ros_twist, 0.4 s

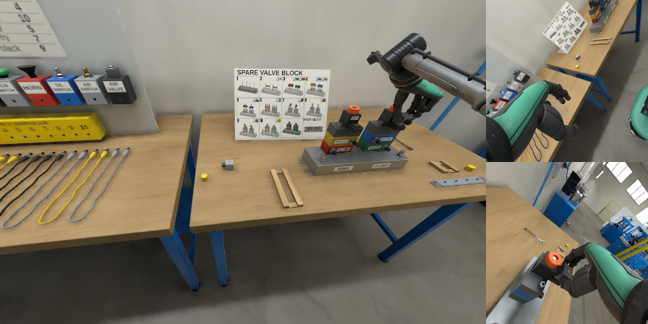R 621 -570 203, 0 -20 -98, 4 -98 20, 22, tips 14 31 123, 23 68 125, 5 68 125, -10 43 56, -22 42 51. L 268 330 303, -1 0 -100, -86 50 1, 55, tips 15 -12 124, 24 -81 125, 6 -82 126, -9 -40 66, -22 -39 59. Base. Camera 182 -10 429, 76 -10 -65, -11 -99 2

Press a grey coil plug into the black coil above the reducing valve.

right_twist: {linear: {x: -0.003, y: -0.003, z: -0.011}, angular: {x: -0.03, y: 0.02, z: 0.00}}
right_gripper: {position: 0.007}
right_thumb: {thumb_x: 0.000, thumb_y: 0.000, thumb_z: 0.000}
right_index: {index_x: 0.000, index_y: 0.000, index_z: 0.000}
right_middle: {middle_x: 0.000, middle_y: 0.000, middle_z: 0.000}
right_ring: {ring_x: 0.000, ring_y: 0.000, ring_z: 0.000}
right_little: {little_x: 0.000, little_y: 0.000, little_z: 0.000}
left_twist: {linear: {x: 0.000, y: 0.000, z: 0.000}, angular: {x: 0.00, y: 0.00, z: 0.00}}
left_gripper: {position: 0.055}
left_thumb: {thumb_x: 0.000, thumb_y: 0.000, thumb_z: 0.000}
left_index: {index_x: 0.000, index_y: 0.000, index_z: 0.000}
left_middle: {middle_x: 0.000, middle_y: 0.000, middle_z: 0.000}
left_ring: {ring_x: 0.000, ring_y: 0.000, ring_z: 0.000}
left_little: {little_x: 0.000, little_y: 0.000, little_z: 0.000}
cmd_vel: {linear: {x: 0.000, y: 0.000}, angular: {z: 0.000}}
